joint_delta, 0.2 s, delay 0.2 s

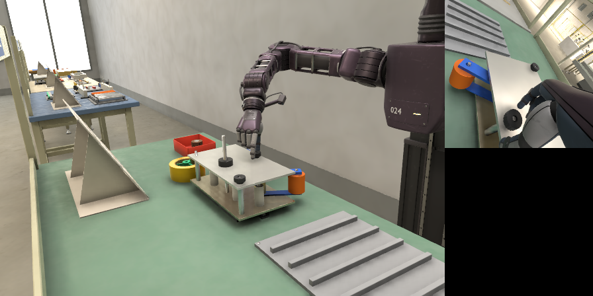R joints 114 68 -123 115 95 -40 -2, 465 -208 123, 0 0 -100, 71 71 0, 32, tips 13 8 105, 13 70 105, 5 36 62, -8 34 55, -18 33 50. Torso joints 656. Base. Camera 968 615 445, -42 -86 -30, -89 46 -7

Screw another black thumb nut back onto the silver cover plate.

R504552509495538471423499i500500500m500500500r500500499l500500500 B500500500
